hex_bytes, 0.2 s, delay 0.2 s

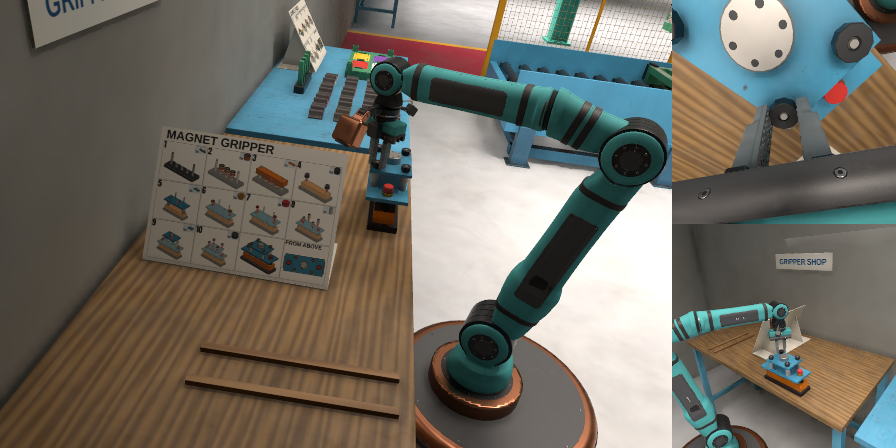R 173 578 1290, 0 100 0, 72 0 -69, 24. Base. Camera 745, 6 52 85, 99 -11 0

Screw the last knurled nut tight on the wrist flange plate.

804800802804808CF5FF6800800800
